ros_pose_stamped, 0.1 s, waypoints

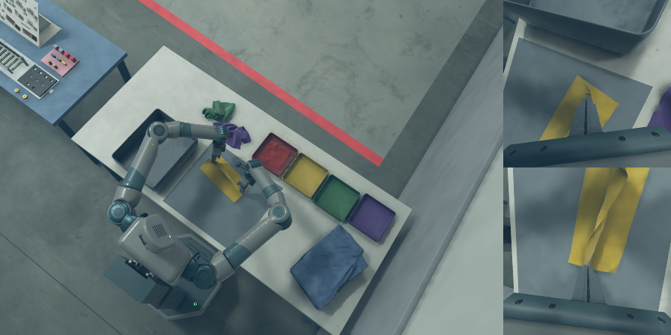R 585 -89 852, -31 4 -95, 94 -10 -31, 2. L 632 157 857, -31 4 -95, 83 50 -25, 2. Base. Camera 41 -405 2976, 31 16 -94, 57 -82 5
right_pose: {position: {x: 0.5845, y: -0.0890, z: 0.8522}, orientation: {x: -0.735, y: -0.659, z: 0.102, w: 0.120}}
right_gripper: {position: 0.0019}
left_pose: {position: {x: 0.6322, y: 0.1568, z: 0.8573}, orientation: {x: -0.498, y: -0.853, z: 0.061, w: 0.145}}
left_gripper: {position: 0.0019}
base: {forward: 0.0000, left: 0.0000, turn_left: 0.000}

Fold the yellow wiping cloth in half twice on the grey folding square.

right_pose: {position: {x: 0.5908, y: -0.0897, z: 0.8435}, orientation: {x: -0.735, y: -0.655, z: 0.113, w: 0.135}}
right_gripper: {position: 0.0000}
left_pose: {position: {x: 0.6452, y: 0.1562, z: 0.8475}, orientation: {x: -0.480, y: -0.860, z: 0.061, w: 0.165}}
left_gripper: {position: 0.0000}
base: {forward: -0.0003, left: -0.0006, turn_left: 0.000}
